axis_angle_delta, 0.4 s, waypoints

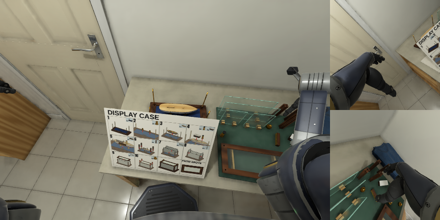R 352 -623 980, -3 -1 -100, 2 -100 1, 78, tips 15 0 124, 24 93 126, 7 93 125, -10 41 66, -21 39 60. L 381 406 1192, 18 -11 -98, -85 49 -21, 96, tips 15 12 123, 21 -106 124, 4 -106 125, -13 -107 122, -28 -104 102. Base. Head -9 56. Camera 102 -10 1508, 54 -8 -83, -15 -99 0

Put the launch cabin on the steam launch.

right position: -3.2 -3.9 -5.2; rotation: 0.01 -0.06 -1.00 25.7; gripper: 7.8; thumb: 0.0 0.0 0.0; index: 0.0 0.1 0.0; middle: 0.0 0.0 0.0; ring: 0.0 0.0 0.0; little: 0.1 0.0 0.0
left position: 0.0 0.0 0.0
base: 0.0 0.0 0.0
